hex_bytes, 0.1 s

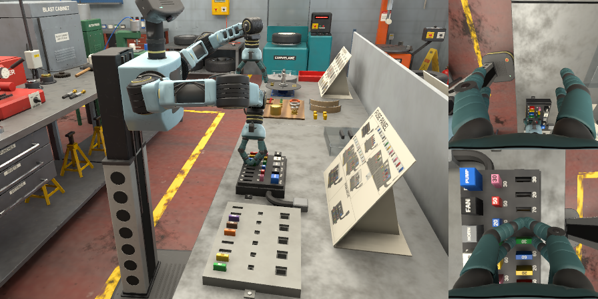R 91 546 1133, -8 91 -42, -98 0 19, 0, tips 19 -3 130, 19 6 132, -19 20 131, -19 -18 131. L 115 345 1554, 0 100 0, 98 0 -19, 112, tips 19 66 131, 19 -66 131, -19 -66 131, -19 66 131. Base. Camera 1473, 0 40 92, 100 1 0

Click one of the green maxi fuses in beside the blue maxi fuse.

8067FC7F1800800800FFF800800800800800800800800800800800800800800800800800800000800800800800800800800800800800800800800800800
